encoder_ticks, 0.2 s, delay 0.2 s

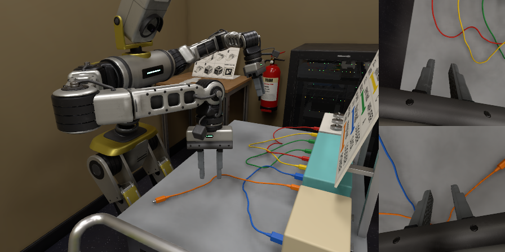R joints 92 47 -92 108 84 -92 125, 441 -208 932, 8 -11 -99, -90 -43 -3, 32. L joints 130 69 -117 120 94 -82 49, 415 294 1028, 29 1 -96, 1 -100 0, 25. Torso joints 386. Base. Camera 701 -727 1292, -49 79 -37, 86 51 -3
3091,2586,999,3277,3002,1003,3474,32,3527,2836,712,3418,3117,1120,2609,25,386,0,0,2048

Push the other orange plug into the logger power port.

3078,2678,1008,3377,3016,986,3662,32,3527,2836,712,3418,3117,1119,2610,25,386,0,0,2048
